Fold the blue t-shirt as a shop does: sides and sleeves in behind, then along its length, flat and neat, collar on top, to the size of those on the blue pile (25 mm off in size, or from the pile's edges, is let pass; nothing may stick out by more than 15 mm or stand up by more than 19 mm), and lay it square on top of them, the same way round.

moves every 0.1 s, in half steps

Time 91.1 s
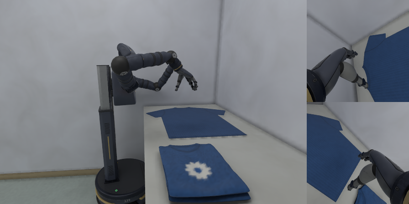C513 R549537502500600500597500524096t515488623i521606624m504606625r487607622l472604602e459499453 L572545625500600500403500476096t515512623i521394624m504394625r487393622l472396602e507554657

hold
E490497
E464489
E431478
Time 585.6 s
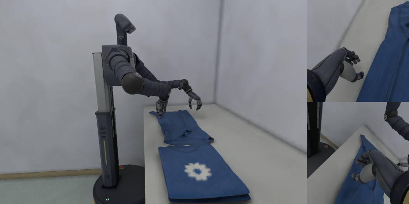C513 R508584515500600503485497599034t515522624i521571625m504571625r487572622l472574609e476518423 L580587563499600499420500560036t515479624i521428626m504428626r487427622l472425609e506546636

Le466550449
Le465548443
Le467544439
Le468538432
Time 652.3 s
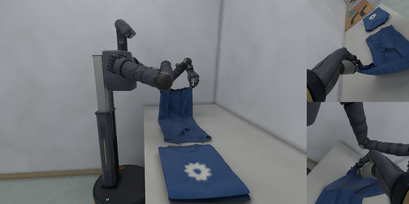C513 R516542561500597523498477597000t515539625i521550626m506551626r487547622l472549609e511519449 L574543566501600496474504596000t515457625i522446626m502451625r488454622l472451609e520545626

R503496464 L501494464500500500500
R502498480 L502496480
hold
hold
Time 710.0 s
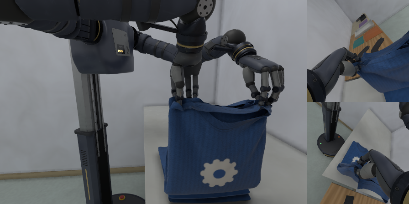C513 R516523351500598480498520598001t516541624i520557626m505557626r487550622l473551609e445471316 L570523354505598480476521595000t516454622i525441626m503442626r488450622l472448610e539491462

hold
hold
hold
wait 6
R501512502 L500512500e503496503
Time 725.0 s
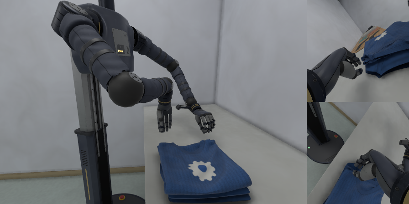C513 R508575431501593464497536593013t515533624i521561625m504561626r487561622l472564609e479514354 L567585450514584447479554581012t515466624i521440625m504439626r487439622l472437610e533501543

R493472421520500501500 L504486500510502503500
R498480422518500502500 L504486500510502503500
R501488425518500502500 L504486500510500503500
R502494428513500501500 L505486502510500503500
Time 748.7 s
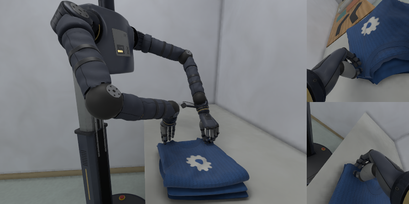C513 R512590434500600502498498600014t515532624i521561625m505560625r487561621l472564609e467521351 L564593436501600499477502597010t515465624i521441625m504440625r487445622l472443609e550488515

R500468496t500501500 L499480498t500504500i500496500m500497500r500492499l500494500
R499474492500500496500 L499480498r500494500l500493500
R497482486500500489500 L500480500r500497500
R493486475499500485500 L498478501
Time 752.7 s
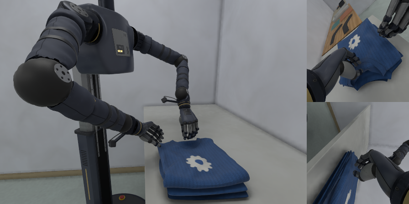C513 R503585417575566502497500600013t515533624i521561625m505561625r487561621l472564609e446506328 L537585434501600499485501599015t515468624i521438625m504438625r487437622l472435609e545495526

R504500565501500497500
R502500561499500498500
R502500555499500498500
R501500547501500497500
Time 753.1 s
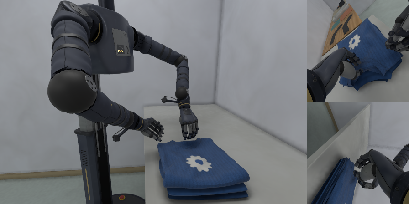C513 R504585429576565502498500600013t515533624i521561625m505561625r487561621l472564609e456512335 L537585434500600499485501599015t515468624i521438625m504438625r487437622l472435609e545495526

R501500540
R500500528
R500500511
hold
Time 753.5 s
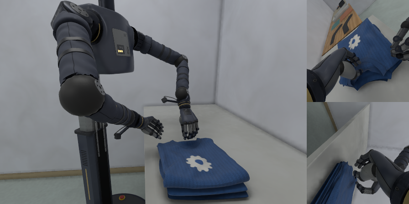C513 R504585434576565502498500600013t515533624i521561625m505561625r487561621l472564609e459515339 L537585434500600499485501599015t515468624i521438625m504438625r487437622l472435609e545495526

hold
hold
hold
R501498491500500504500 Lr500501500l500501500
R502496482499500509500
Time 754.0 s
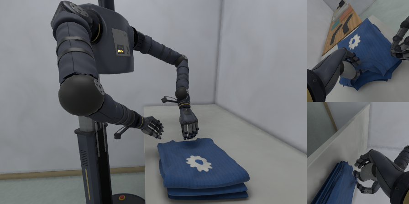C513 R504585433576566502498500600013t515533624i521561625m505561625r487561621l472564609e459514339 L537585434500600499485501599015t515468624i521438625m504438625r487437622l472435609e545495526

R501494476500500511500e520468484
R501494474501500513500e526462484
R502494471499500513500
R503494469499500515500
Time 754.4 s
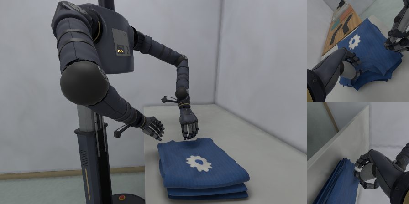C513 R504584428569572502498500600013t515533624i521561625m505561625r487561621l472564609e463507335 L537585434500600499485501599016t515468624i521438625m504438625r487438622l472436609e545495526

R504494466498500518500e528452485
R503496464499500520500e533446485 L497500499
R505496464499500520500e532444488 L493500498
R505496462499500520500e530442488 L486500497
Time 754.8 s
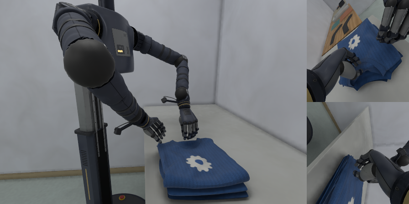C513 R505583421560580502498500600013t515533624i521561625m505561625r487561621l472564609e469496332 L537586434500600499485501599016t515468624i521438625m504438625r487438622l472436609e545495526

R504496460499500520500e532442494 L480500497
R506498459500500522500e531444497 L475498497
R508498460500502523500e527446498 L471498496
R508498460500502523500e525452503 L471500496
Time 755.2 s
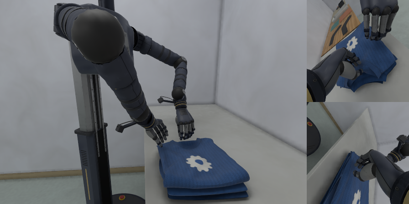C513 R505583411546589502498499600013t515533624i521561625m505561625r487561621l472564609e474484330 L532585433500600499485501599016t515468624i521438625m504438625r487438622l472436609e543498526

R509500462500502522500 L468500495
R510502464500502522500 L466500496
R510502464500502522500 L464500495
R512502463500502522500 L464502495
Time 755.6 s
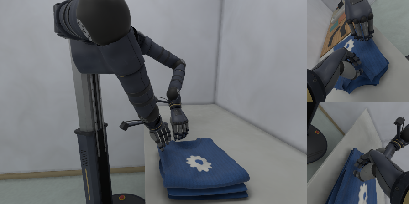C513 R507583403531595501500499600013t515533624i521561625m505561625r487561621l472564609e477476330 L524585432500600499485501599016t515468624i521438625m504438625r487438622l472436609e541502526

R512502465500502522500 L461504494
R513504467502502521500e502492499 L460506492e493520492
R511504468501502519500e492504495 L461510494
R507506467499502520500e492504495 L466514494
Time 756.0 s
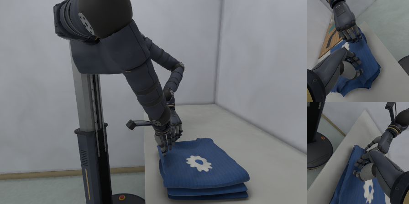C513 R509584396516599502501498600013t515533624i521561625m505561625r487561621l472564609e478474330 L516587431500600499485501599016t515468624i521438625m504438625r487438622l472436609e539506525

R507506469500502517500e492504495 L474516495
R508508471499502515500e490514495 L484518498
R507514474501502513500e488522496 L492520501
R505520474499500509500e486528497 L496522501
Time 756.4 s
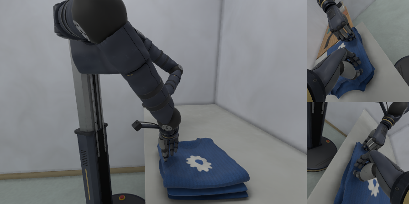C513 R510586390504600502503498600013t515533624i521561625m505561625r487561621l472564609e475477329 L512591430501600499485501599016t515468624i521438625m504438625r487438622l472436609e537510524

R502524478500500506500e484532498 L498524501
R503524480500500504500e485534499 L500520500
R501516487 L500512500i500501500r500502500l500503500
Lt500494499i500504499m500501500r500505500l500505500
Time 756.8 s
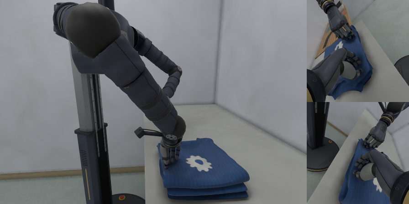C513 R510591385500600502503498600013t515533624i521561625m505561625r487561621l472564609e472483329 L512594430501600499485502599015t515468624i521438625m504438625r487438622l472436609e535512523

R501500502500500500500 Lt501488497i500506498m500502499
R501500502 Lt501487496i499507498m500503499l500503500
Lt501493498i499504499r500502500
R499500498 Lt500501500i500501500m500501500l500502500
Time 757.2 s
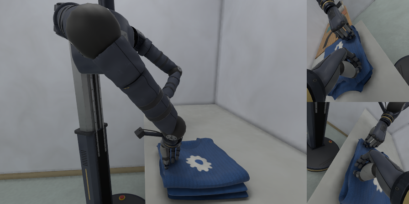C513 R510591385500600502503498600013t515533624i521561625m505561625r487561621l472564609e472484329 L512595430500600498485502599000t516457621i520444624m504441624r487443622l472441609e535512523

R500502494 Lt499511504i501494502m500497502r500495500l500494500
R502506489 Lt499511503i501493502m500496502
R502508484e485514495 Li500493502
R501508480e481518495 Li500494501m500497501
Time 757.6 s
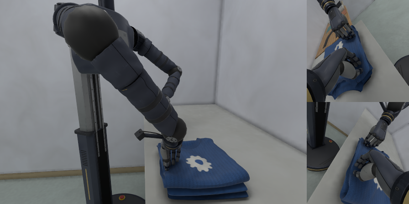C513 R510592383500600502503498600012t515534624i521561625m505561625r487561621l472564609e471485328 L512595431501600498485502599012t515467624i521440625m504439625r487439622l472436609e535512523

R500508477e483512494 Li500494501
R501506474t500498501i500499500e483512494
R502504471e478514493 Lm499498501
R503504469
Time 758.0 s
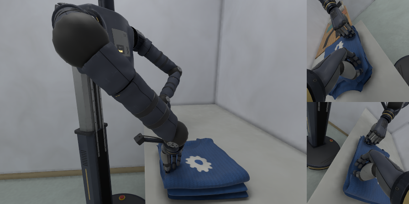C513 R510593379500600502503498600014t515533624i521563626m505561625r487561621l472564609e467488327 L512595430501600498485502599016t515468624i521437625m504438625r487438622l472435609e535512523

R500504468i500496499
R500504468i500494498 Li500499501m500500501
R502504467i500491498 Li500501500
R502502467t501498500 Lm500501500
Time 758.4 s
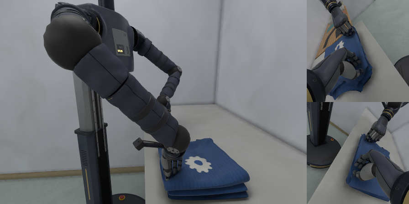C513 R510594372500600502503498600012t515534625i521560625m505561625r487561621l472564609e464489326 L512594430501600498485502599017t515468624i521435626m504437626r487438622l472435609e535512523

R502502471i500497499 Li500502500m500501500
R501502474i500499500m499500501
R502500478i500502500 Li500502500m500501500
R502500478i500503501
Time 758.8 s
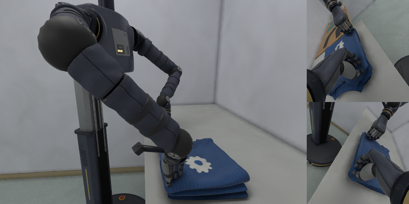C513 R511594367500600502502498600012t516533624i521558625m504561626r487561621l472564609e462489325 L512594430501600498485502599016t515468624i521436626m504437626r487438622l472435609e535512523

R501502480 Li501503499m500501499
R501502485t499498500
R501500491 Li500503499m501501499
R501500497m500499499
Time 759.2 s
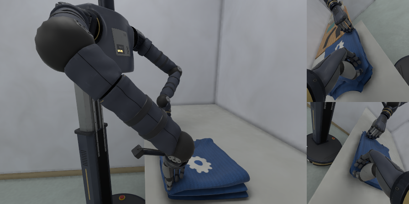C513 R511594363500600502503498600014t515532624i521561626m504561626r487561621l472564609e461489325 L512594430501600498485502599015t515468624i522438626m504438625r487438622l472435609e535512523

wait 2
Rt499500501
Rm501500500
Lm499501500
Lm499501501
R501502497
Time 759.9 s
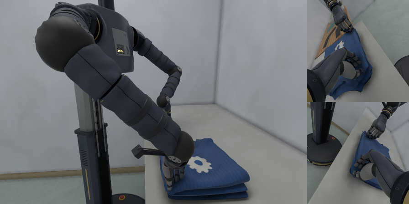C513 R511594363500600502503498600014t514532625i521561626m504561625r487562621l472564609e461489325 L512594430500600498485502599015t515468624i521438625m504439625r487438622l472435609e535512523

R502504493t500500499
R501506491 Li499502499
R502506489e505500502
R501506487r500500501
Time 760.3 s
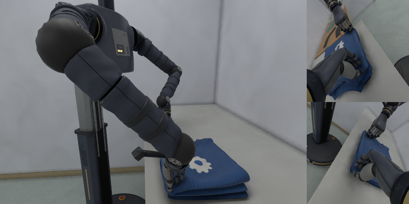C513 R511594361500600502502498600014t515533624i521561626m505562625r487562621l472564609e461490325 L512594430501600498485502599014t515468624i520439625m504439626r487438622l472435609e535512523

R501506485m499498500 Li500501500
R501506485 Lm500500499
R501506485r500499500
R501506487m500494499 Li501500500
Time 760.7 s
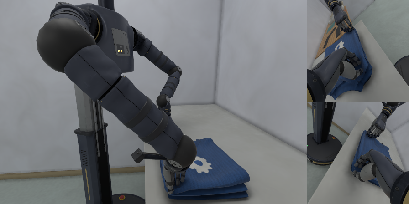C513 R511594360500600502502498600016t515532624i521561626m503565626r487562622l472564609e461490325 L512594430501600498485502599014t515468624i520439625m504438625r487438622l472435609e535512523

Rr500499499
Rm501492498r500499499
Rm501491497 Lm501501500
Rm500490497
R500498494m500490497
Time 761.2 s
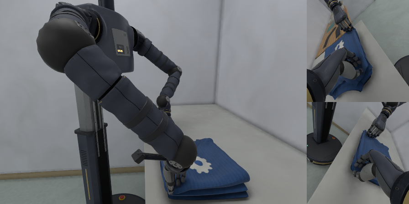C513 R511594359500600503502497600015t515532624i521560626m504564626r487561621l472564609e461490325 L512595430501600498485502599015t515468624i521439625m504438625r487438622l472435609e535512523

R500484494m500490497
R500474496 Li500500501
R503466501m500501500 Lm500500501
R507464508500502500500m500505502 Li499498501m499499501
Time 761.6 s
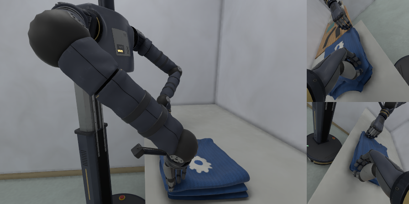C513 R511589358500600502503498600010t515532624i521560626m504555624r487561621l472564609e460487324 L512595430501600498485502599013t515468624i521440625m505439625r487438622l472435609e535512523

R518466512500506500500m500506502e507476495
R528474522501508502500m500504501 Li500497500
R537480529501508502500
R538488532500508500500
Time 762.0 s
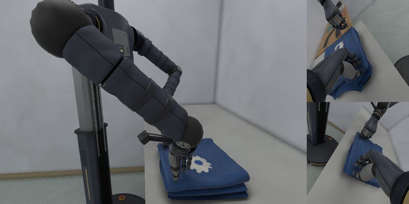C513 R517583362500600502508498600013t515532624i521560626m504561625r487561621l472564609e462483324 L512595430501600498485502599014t515468624i521439625m504439625r487438622l472435609e535512523

R534496532500506500500
R529500532500506500500
R525500531500506500500 Li500497501m500499501
R521500526500506500500e523496510
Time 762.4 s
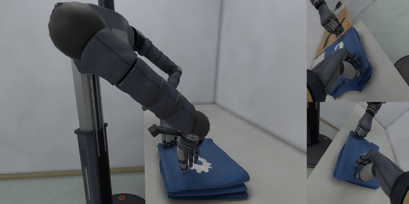C513 R523583369500600502512498599013t515532624i521560626m504561625r487561621l472564609e467484326 L512595430501600498485502599014t515468624i521439625m504439625r487438622l472435609e535512523

R519500523499506498500
R512500515
hold
Lm501499500
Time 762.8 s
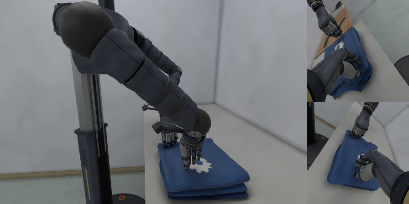C513 R526583373500600501515499599013t515532624i521560626m504561625r487561621l472564609e470483327 L512595430500600498485502599015t515468624i521438625m504439626r487438622l472435609e535512523

hold
hold
R500502504
R500504511 Lm500499500
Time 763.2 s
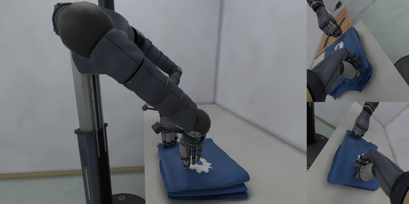C513 R526583373501600501515499599013t515532624i521560626m504561625r487561621l472564609e470483327 L512595430501600498485502599015t515468624i521438625m505439625r487438622l472435609e535512523

R500508517
R498508518 Lm499499500
R498510516
R499512515 Lm499499501
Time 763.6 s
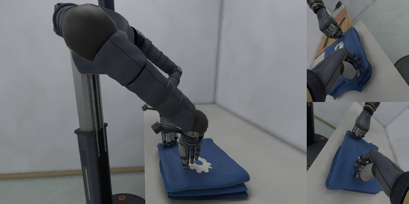C513 R526585377500600501515499599013t515532624i521560626m504561625r487561621l472564609e471485328 L512595430501600498485502599015t515468624i521438625m504438625r487438622l472435609e535512523

R501514513
R502516510 Li501498500m500499501
R500522506
R499526503
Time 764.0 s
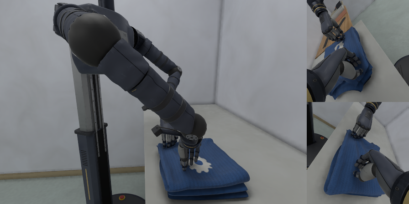C513 R526589379500600501515499599013t515532624i521560626m504561625r487561621l472564609e472488330 L512595430501600498485502599015t515468624i521438625m504438625r487438622l472435609e535512523

R500526500 Li500498501
R500524500
R501516491
R500508483
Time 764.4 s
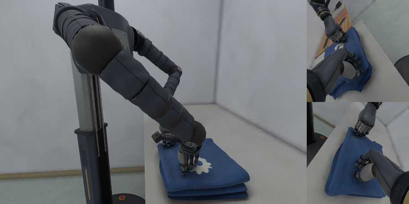C513 R526593378500600502515498599013t515532624i521561626m504561625r487561621l472564609e472492332 L512595430501600498485502599015t515468624i521438625m504438625r487438622l472435609e535512523

R503504473500500500500e497500499
R502504467t501500501e497500499
R502504467
R501504470
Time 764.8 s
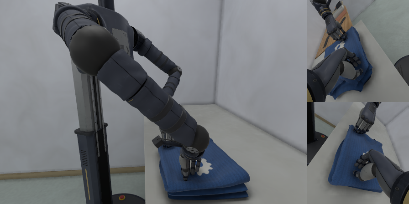C513 R526594372500600502515498599012t515534624i521561626m504561625r487561621l472564609e471492331 L512595430501600498485502599015t515468624i521438625m504438625r487438622l472435609e535512523

R502504471
R502504471
R503502473
R503502473t499495501
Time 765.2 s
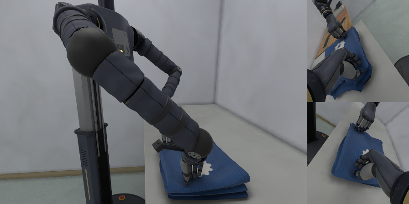C513 R526594367500600502515498599011t516536624i521563626m504561625r487561621l472564609e470493331 L512594431501600498485502599016t515468624i521438626m504437626r487438622l472435609e535512523

R503504473i499498499 Li500499500
R501506476t499495501i499496499 Lm500501500
R502506478i499494498
R502506478i500492497
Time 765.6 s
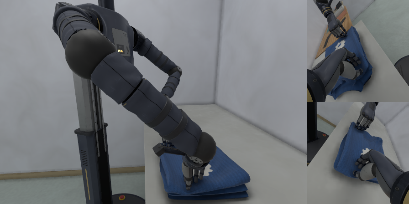C513 R527594363500600502515498599017t515532625i521567627m504561625r487561621l472564609e470494331 L512594430501600498485502599016t515468624i521438625m504437626r487438622l472435609e535512523

R502506478i500490497e494512500 Lm501502500
R502508478t499499500i500489497 L500504500501500502500
Ri499488497 Lm500503499
Ri499487497 Li499501500
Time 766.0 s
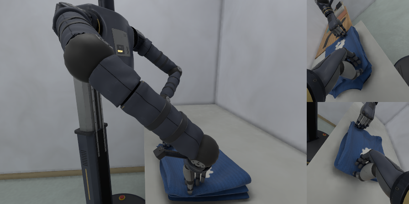C513 R527595360500600503515497599018t515531625i522566626m504561625r487561621l472564609e469495331 L512594430500600498485502599016t515468624i521436626m505437626r487438622l472435609e535512523

Rt500501499i499487496
Ri499486496 Li500503500
Ri499486496
Rt501502499i499491497r500498500l500497500 Li500504499
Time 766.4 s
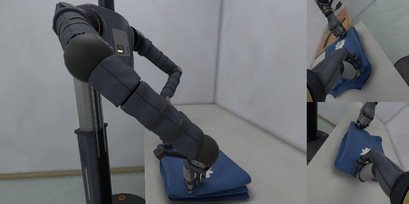C513 R527595360500600502515497599014t514531624i521560625m504561625r487561621l472563609e469495331 L512595430500600498485502599015t515468624i521436626m504439625r487438622l472435609e535512523

Rt501507499i500497499m500498500r500495500l500495500
Rt502511497i500496499m500497499 Li500504499
Rt502515495i500493498m500496498
R500506494t501510497l500498500 Li500504499
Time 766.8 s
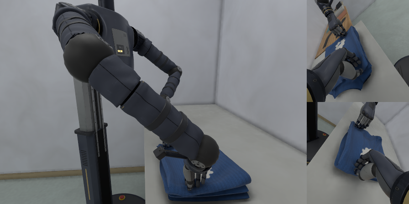C513 R527595360500600502515498599001t516544620i521561625m504558624r487556621l472559609e469495331 L512595430500600498485502599015t515468624i521437626m504439625r487438622l472435609e535512523

Rt500502499i500494498 Lm500499500
Rt500497502i500495499m500500501r500499500
Rm500500501 L500502500i500505498
R498502494t499494502i499497499m500503501r500503501l500503500 L500490500
R498498494t499487502i499503499m500508500r500510501l500508500 L501474502m500499501
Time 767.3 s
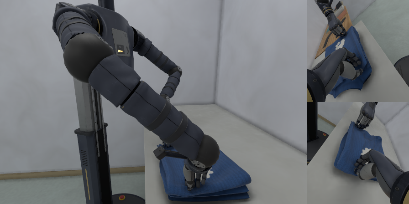C513 R527594360500600502515498599002t516543622i521562626m504557624r487555621l472557609e468495331 L512594430500600498485502599014t515468624i521440625m504439625r487438622l472435609e536512523

R499494496t499482502i500508500m500512501r500512500l500512500 L502464499i500500501
R500492500500500500500i500508501m500510501l500509500 L502466499i500497501
R500490500502500499500t500492501i500506501r500507500l501508500 L507474502
R500488500504500500500i500503500r500504500 L514480503
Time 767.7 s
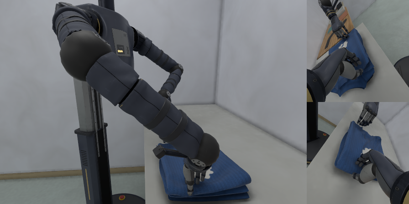C513 R527593359500600502515498599031t515525624i521570626m504570625r487568622l472570609e468494330 L513587431500600498485502599015t515468624i521439625m504438626r487438622l472435609e538509525

R500486500506500500500i500500499 L529484508
R499488498506500500500 L544488515
R497490497506500500500 L561490519
R499492496507500497500 L570490520
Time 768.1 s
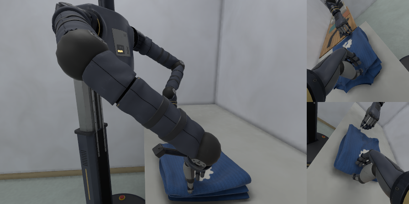C513 R526590359501600507515493599032t515523625i521570625m504570626r487571622l473573609e466494329 L522584433500600498485501599015t515468624i521439625m504438626r487438622l472435609e541502528

R497492497508500499500 L574492521e523450508
R497496497506500500500 L574496519e522452502
R497498497506500500500 L569498516e519458499
R497500499508500499500 L566500515e518460495
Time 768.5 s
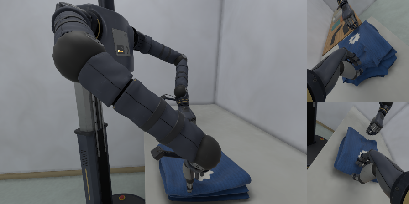C513 R526589358502599512515488598032t515523625i521570625m504570626r487571622l473573609e465495329 L537583437500600498485502599015t515468624i521439625m504438626r487438622l472435609e545492529

R497500499508500499500 L563500514
R496500500506500500500e493514503 L561502513
R496500500506500498500e485516501 L557502510
R495502498506500498500e488516502 L556502511
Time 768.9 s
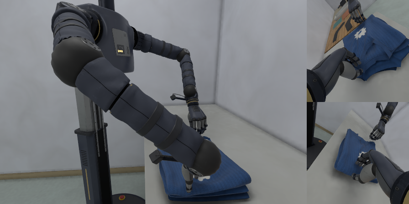C513 R525589358503598518515482597032t515523625i521570625m504570626r487571622l473573609e463497329 L551583440500600498485502599015t515468624i521439625m504438626r487438622l472435609e549484526

R497502497506500500500e493514505 L551504510
R497502499506500500500e495512504 L546506508
R497502499e495510504 L542508508
R496502500504500499500e494506502 L536512505
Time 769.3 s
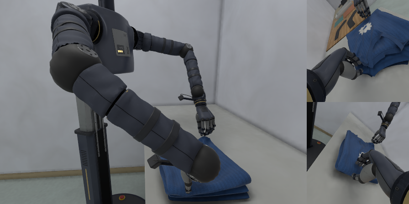C513 R525589358503598521514479597032t515523625i521570625m504570626r487571622l473573609e462500330 L561585442500600498485502599015t515468624i521439625m504438626r487438622l472435609e552478519

R496502500504500500500 L530516506
R497502499504500500500 L524518506
L514512503
hold
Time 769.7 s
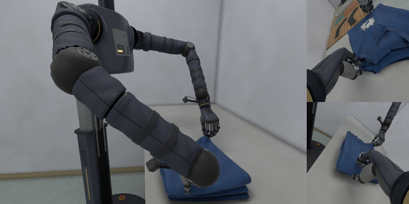C513 R524590358503597524515476596032t515523625i521570625m504570626r487571622l473573609e462501331 L566588443500600498485502599015t515468624i521439625m504438626r487438622l472435609e553477514

L500500500
hold
hold
R500506500
R500512500
